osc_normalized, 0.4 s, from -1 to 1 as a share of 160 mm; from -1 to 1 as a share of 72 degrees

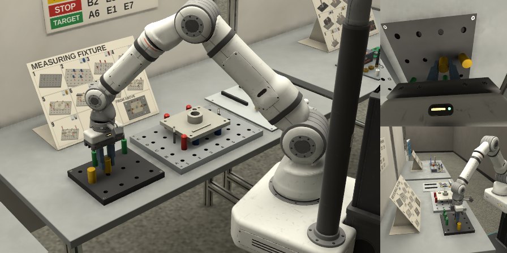R 603 171 60, 0 0 -100, 26 97 0, 23. Camera -390 1185 949, 49 -72 -48, -83 -56 0

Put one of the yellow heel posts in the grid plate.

[-0.076, -0.340, 0.257, 0.000, 0.000, 0.000, 1.00]
